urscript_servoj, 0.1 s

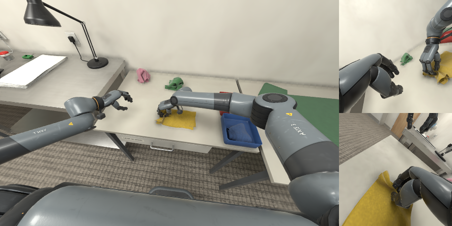R joints 73 28 -89 78 101 -34 -30, 569 86 815, 0 1 -100, 12 99 1, 4, tips 18 41 119, 25 60 122, 6 62 122, -13 40 61. L joints -14 86 -17 124 34 -6 49, 524 282 953, 32 -33 -89, -85 30 -42, 31, tips 16 -23 124, 26 -70 125, 6 -71 125, -15 -71 121. Torso joints 670. Base. Head 6 52. Camera 124 8 1418, 61 6 -79, 10 -99 0
servoj([1.2749, 0.4885, -1.5496, 1.3527, 1.7571, -0.5923, -0.5235]) # right
rq_move(245) # right
set_thumb([0.018, 0.041, 0.119]) # right
set_index([0.025, 0.060, 0.122]) # right
set_middle([0.006, 0.062, 0.122]) # right
set_ring([-0.013, 0.040, 0.061]) # right
servoj([-0.2380, 1.4965, -0.2884, 2.1670, 0.5928, -0.1102, 0.8550]) # left
rq_move(173) # left
set_thumb([0.016, -0.023, 0.124]) # left
set_index([0.026, -0.070, 0.125]) # left
set_middle([0.006, -0.071, 0.125]) # left
set_ring([-0.015, -0.071, 0.121]) # left
set_torso([0.670])
set_base([0.000, 0.000, 0.0000])
set_head([0.1040, 0.9077])

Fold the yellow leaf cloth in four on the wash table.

servoj([1.2719, 0.4854, -1.5515, 1.3461, 1.7579, -0.5954, -0.5282]) # right
rq_move(230) # right
set_thumb([0.017, 0.035, 0.122]) # right
set_index([0.025, 0.060, 0.123]) # right
set_middle([0.006, 0.062, 0.124]) # right
set_ring([-0.013, 0.040, 0.059]) # right
servoj([-0.2328, 1.4967, -0.2932, 2.1653, 0.5943, -0.1104, 0.8544]) # left
set_index([0.025, -0.070, 0.124]) # left
set_ring([-0.014, -0.071, 0.121]) # left
set_base([0.000, 0.000, -0.0006])
set_head([0.1022, 0.9072])
